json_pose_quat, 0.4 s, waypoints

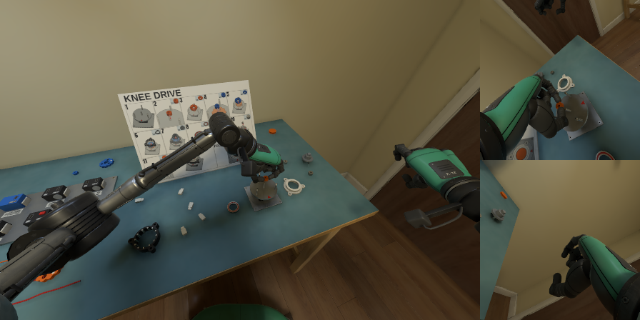R 455 -438 132, 61 -33 -71, 79 23 57, 22, tips 17 21 107, 17 73 108, 6 44 75, -10 40 66, -22 39 59. L 451 -73 80, 3 -3 -100, -32 95 -4, 4, tips 18 -33 106, 18 -59 108, 6 -45 62, -10 -43 56, -22 -42 51. Base. Head 1 36. Camera 142 1 450, 73 1 -68, 1 -100 0
{"right": {"position": [0.455, -0.438, 0.132], "rotation": [0.368, 0.616, 0.691, 0.086], "gripper": 0.022, "thumb": [0.017, 0.021, 0.107], "index": [0.017, 0.073, 0.108], "middle": [0.006, 0.044, 0.075], "ring": [-0.010, 0.040, 0.066], "little": [-0.022, 0.039, 0.059]}, "left": {"position": [0.451, -0.073, 0.080], "rotation": [0.011, -0.160, 0.987, -0.019], "gripper": 0.004, "thumb": [0.018, -0.033, 0.106], "index": [0.018, -0.059, 0.108], "middle": [0.006, -0.045, 0.062], "ring": [-0.010, -0.043, 0.056], "little": [-0.022, -0.042, 0.051]}, "base": [0.000, 0.000, 0.000], "head": [0.009, 0.627]}

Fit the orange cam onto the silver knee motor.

{"right": {"index": [0.016, 0.073, 0.108], "little": [-0.021, 0.039, 0.060]}, "left": {"position": [0.452, -0.072, 0.071], "rotation": [0.010, -0.172, 0.985, -0.019], "gripper": 0.000, "thumb": [0.018, -0.035, 0.105], "index": [0.019, -0.053, 0.106], "little": [-0.021, -0.042, 0.051]}}
